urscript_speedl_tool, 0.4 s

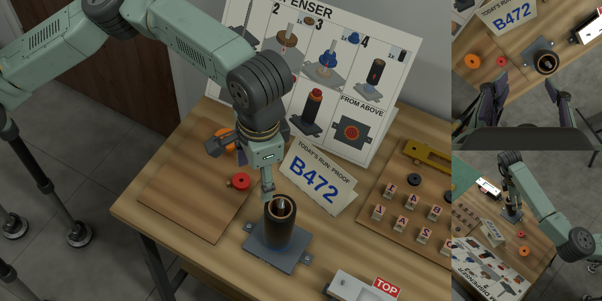R 25 794 474, 0 100 0, 32 0 -95, 70. Camera 1005, -3 83 55, 100 4 0

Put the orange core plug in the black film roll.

speedl(in_tool([-0.002, -0.139, 0.034, 0.00, 0.00, 0.00]), a=5)
rq_move(107)
